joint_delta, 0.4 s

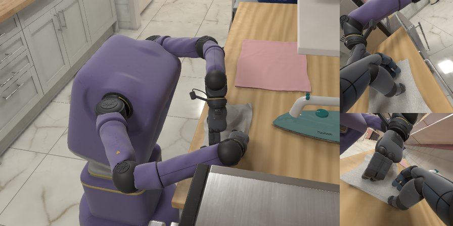R joints 108 63 -76 86 138 -73 -55, 581 -281 922, -1 36 -93, 20 92 35, 26, tips 17 20 105, 26 62 107, 7 62 107. L joints 127 -19 -90 59 105 -60 5, 505 -244 917, 0 5 -100, -27 96 5, 28, tips 17 -18 106, 26 -62 106, 7 -62 106. Torso joints 129. Camera 656 -1144 1730, -25 76 -61, 96 27 -6

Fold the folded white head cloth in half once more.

R497500499500500502497505t499495501i500500500m500500500 L506509498533494503525501t500501500i500499500m500499500
